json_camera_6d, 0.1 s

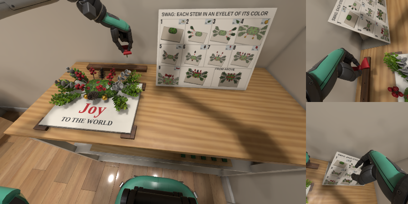R 52 -326 207, 6 55 84, 43 -77 47, 10, tips 15 29 125, 15 65 126, 6 44 75, -10 40 66, -22 39 60. L -126 -241 465, -1 52 85, -90 37 -24, 4, tips 15 -35 124, 16 -62 126, 7 -45 63, -10 -43 56, -22 -42 51. Base. Head 6 36. Camera 1158, -3 -61 -79
{"right": {"position": [0.052, -0.326, 0.207], "rotation": [-0.899, -0.334, 0.283, 0.434, -0.768, 0.471], "gripper": 0.010, "thumb": [0.015, 0.029, 0.125], "index": [0.015, 0.065, 0.126], "middle": [0.006, 0.044, 0.075], "ring": [-0.010, 0.040, 0.066], "little": [-0.022, 0.039, 0.060]}, "left": {"position": [-0.126, -0.241, 0.465], "rotation": [0.442, 0.768, -0.463, -0.897, 0.372, -0.239], "gripper": 0.004, "thumb": [0.015, -0.035, 0.124], "index": [0.016, -0.062, 0.126], "middle": [0.007, -0.045, 0.063], "ring": [-0.010, -0.043, 0.056], "little": [-0.022, -0.042, 0.051]}, "base": [0.000, 0.000, 0.000], "head": [0.105, 0.628]}

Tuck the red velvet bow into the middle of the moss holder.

{"right": {"position": [0.052, -0.326, 0.206], "rotation": [-0.899, -0.334, 0.283, 0.434, -0.769, 0.470], "gripper": 0.010, "thumb": [0.015, 0.029, 0.125], "index": [0.015, 0.065, 0.126], "middle": [0.006, 0.044, 0.075], "ring": [-0.010, 0.040, 0.066], "little": [-0.021, 0.039, 0.059]}, "left": {"position": [-0.141, -0.234, 0.443], "rotation": [0.591, 0.692, -0.415, -0.807, 0.493, -0.327], "gripper": 0.000, "thumb": [0.016, -0.049, 0.119], "index": [0.018, -0.047, 0.121], "middle": [0.007, -0.045, 0.063], "ring": [-0.010, -0.043, 0.056], "little": [-0.021, -0.042, 0.051]}, "base": [0.000, 0.000, 0.000], "head": [0.104, 0.628]}
